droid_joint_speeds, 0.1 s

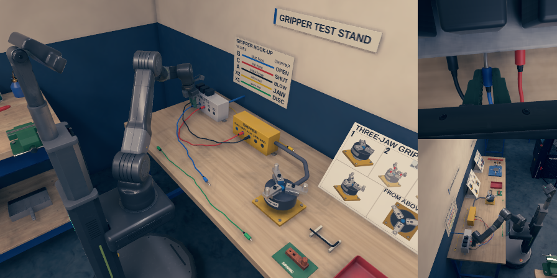R joints -42 51 60 -8 61 46, 608 374 912, 19 0 -98, 0 -100 0, 13. Torso joints 405. Base. Camera -210 -913 1764, 47 66 -59, 81 -59 -2

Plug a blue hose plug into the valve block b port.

[0.03, 0.05, -0.12, 0.01, 0.07, -0.04, 1.00, 0.000, 0.000, 0.000, 0.00]
